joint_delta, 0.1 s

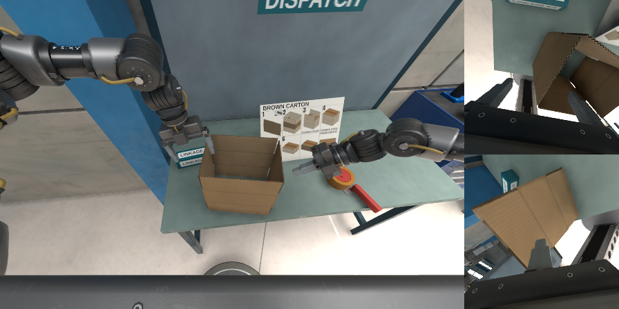R joints 83 63 -103 114 -34 23 -18, 445 -222 1091, -1 78 -63, -32 -60 -73, 0. L joints 104 26 -101 110 -70 18 3, 471 123 1157, -11 -20 -97, 14 -97 18, 110. Torso joints 898. Base. Head 0 52. Camera 126 0 1587, 62 0 -78, 0 -100 0

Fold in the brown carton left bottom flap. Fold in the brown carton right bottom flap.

R526507499533480460449501 L552434468528500466516500 T501 B500500500
